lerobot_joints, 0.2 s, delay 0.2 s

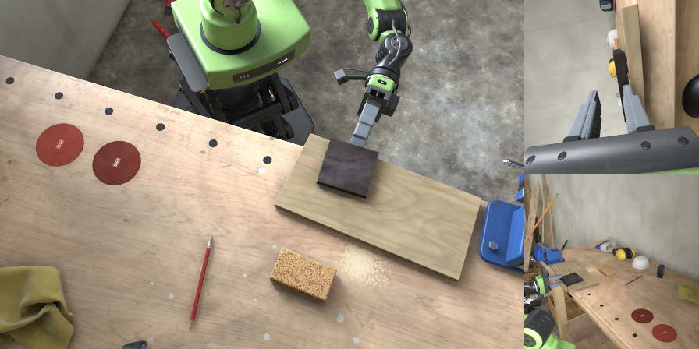R joints -88 88 -73 109 15 29 5, 452 94 45, 65 -76 0, 0 0 -100, 32. Torso joints 108. Camera 746 -273 923, -33 17 -93, 45 90 0
{"j1.pos": -88.2, "j2.pos": 88.2, "j3.pos": -72.9, "j4.pos": 109.5, "j5.pos": 14.7, "j6.pos": 29.3, "j7.pos": 4.6, "grip.pos": 34, "t1.pos": 108.0}

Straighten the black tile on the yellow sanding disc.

{"j1.pos": -87.8, "j2.pos": 88.3, "j3.pos": -73.0, "j4.pos": 109.5, "j5.pos": 14.7, "j6.pos": 28.9, "j7.pos": 4.6, "grip.pos": 34, "t1.pos": 108.0}
